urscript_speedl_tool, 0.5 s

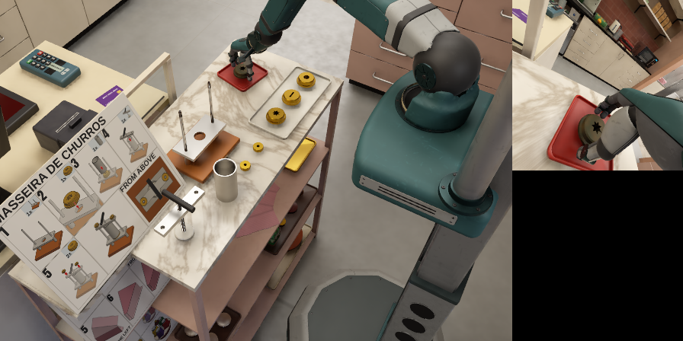R -44 1107 1273, 0 100 0, -57 0 82, 67, tips 15 6 125, 21 87 126, 4 89 126. Base. Camera 1135, 0 78 62, 100 0 0

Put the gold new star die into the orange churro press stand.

speedl(in_tool([0.000, -0.002, -0.017, 0.00, 0.00, 0.00]), a=5)
rq_move(78)
set_thumb([0.000, -0.002, 0.000])
set_index([0.000, 0.002, 0.000])
set_middle([0.000, 0.001, 0.000])
set_base([0.000, 0.000, 0.000])
